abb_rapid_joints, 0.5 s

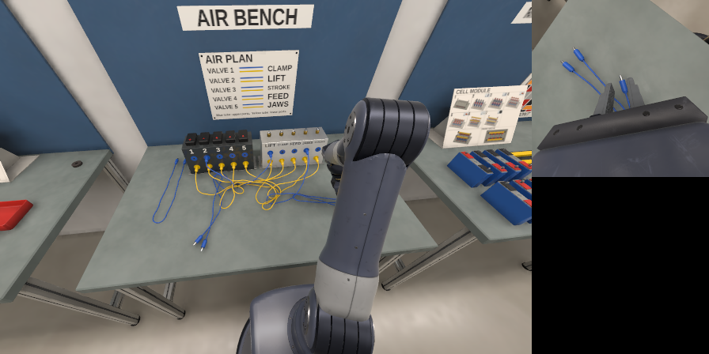R joints 18 38 90 -33 64 123, 426 -233 64, -27 -43 -86, -84 54 -1, 26. Torso joints 480. Base. Camera 21 144 657, 69 -8 -72, -11 -99 0
MoveAbsJ [17.9,38.4,90.1,-33.2,63.9,123.3], vmax, fine, tool0;
g_MoveTo 25.5;
Set_torso [480.3];
Set_base [0.0,0.0,0.0];

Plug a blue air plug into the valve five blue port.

MoveAbsJ [17.8,43.0,91.9,-35.6,58.2,126.5], vmax, fine, tool0;
